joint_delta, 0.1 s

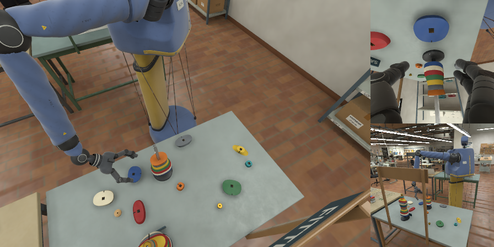R joints 61 118 -144 96 26 36 -25, 83 -822 128, 63 27 -73, -29 95 10, 110, tips 0 -67 177, 15 66 178, -15 66 178. Torso joints 895. Base. Camera 477 -1096 1076, -16 55 -82, 96 27 -1

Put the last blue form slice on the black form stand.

R552526492499440500469501t500500500i500500500m500500500 T499 B500500500
